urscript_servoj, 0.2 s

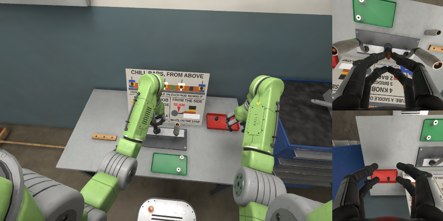R joints 13 -24 91 43 125 142 21, 473 -288 1024, 0 0 -100, -1 100 0, 40, tips 18 -28 147, 18 28 147, -18 28 146, -18 -28 146. L joints -14 -6 57 64 116 152 47, 495 93 985, -1 0 -100, -12 99 0, 9, tips 19 14 146, 18 -11 147, -18 -6 145, -18 6 145. Torso joints 806. Base. Head 5 55. Camera 105 5 1642, 57 5 -82, 9 -100 0
servoj([0.2262, -0.4152, 1.5877, 0.7476, 2.1814, 2.4698, 0.3734]) # right
rq_move(174) # right
set_thumb([0.018, -0.028, 0.147]) # right
set_index([0.018, 0.028, 0.147]) # right
set_middle([-0.018, 0.028, 0.146]) # right
set_ring([-0.018, -0.028, 0.146]) # right
servoj([-0.2449, -0.1072, 0.9894, 1.1103, 2.0296, 2.6579, 0.8222]) # left
rq_move(237) # left
set_thumb([0.019, 0.014, 0.146]) # left
set_index([0.018, -0.011, 0.147]) # left
set_middle([-0.018, -0.006, 0.145]) # left
set_ring([-0.018, 0.006, 0.145]) # left
set_torso([0.806])
set_base([0.000, 0.000, 0.0000])
set_head([0.0858, 0.9589])

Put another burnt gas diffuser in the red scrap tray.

servoj([-0.2390, -0.0968, 0.9602, 1.1407, 2.0036, 2.6895, 0.9501]) # left
rq_move(255) # left
set_thumb([0.019, 0.005, 0.143]) # left
set_index([0.018, 0.003, 0.141]) # left
set_middle([-0.018, 0.006, 0.140]) # left
set_ring([-0.018, -0.006, 0.140]) # left
set_base([0.000, 0.000, 0.0002])
set_head([0.0869, 0.9589])
